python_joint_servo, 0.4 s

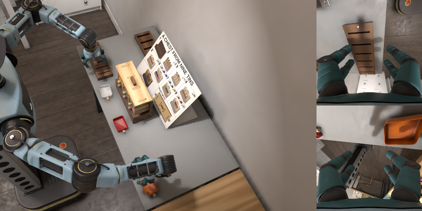R joints 100 55 -124 54 127 -97 85, 463 -432 106, -35 32 -88, -10 -95 -31, 70, tips 19 -43 131, 19 43 131, -19 43 131, -19 -43 131. L joints 88 53 -93 109 79 -89 51, 472 229 111, 8 13 -99, -99 10 -7, 71, tips 19 44 131, 19 -43 131, -19 -43 131, -19 43 131. Torso joints 653. Base. Camera 282 -779 1352, 27 43 -86, 91 -41 8
right.servo_j([1.753, 0.953, -2.167, 0.936, 2.224, -1.686, 1.482])
right.gripper.move(0.070)
right.move_thumb(0.019, -0.043, 0.131)
right.move_index(0.019, 0.043, 0.131)
right.move_middle(-0.019, 0.043, 0.131)
right.move_ring(-0.019, -0.043, 0.131)
left.servo_j([1.540, 0.918, -1.631, 1.895, 1.384, -1.559, 0.892])
left.gripper.move(0.071)
left.move_thumb(0.019, 0.044, 0.131)
left.move_index(0.019, -0.043, 0.131)
left.move_middle(-0.019, -0.043, 0.131)
left.move_ring(-0.019, 0.043, 0.131)
torso.move(0.653)
base.move(0.000, 0.000, 0.000)

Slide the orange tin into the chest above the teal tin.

right.servo_j([1.752, 0.980, -2.171, 0.921, 2.220, -1.640, 1.648])
right.move_middle(-0.019, 0.044, 0.131)
left.move_middle(-0.019, -0.044, 0.131)
